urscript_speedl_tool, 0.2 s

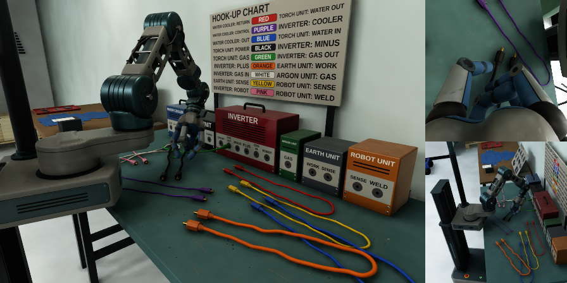R -108 321 938, -18 80 -58, -95 0 31, 26, tips 0 -22 158, -14 0 124, 0 22 157, 24 0 96. Base. Camera 391, -1 28 96, 100 2 0

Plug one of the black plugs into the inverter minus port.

speedl(in_tool([0.023, 0.002, 0.044, 0.00, 0.00, 0.00]), a=5)
rq_move(214)
set_thumb([0.000, 0.000, 0.000])
set_index([0.000, 0.000, 0.000])
set_middle([0.000, 0.000, 0.000])
set_ring([0.000, 0.000, 0.000])
set_base([0.000, 0.000, 0.00])
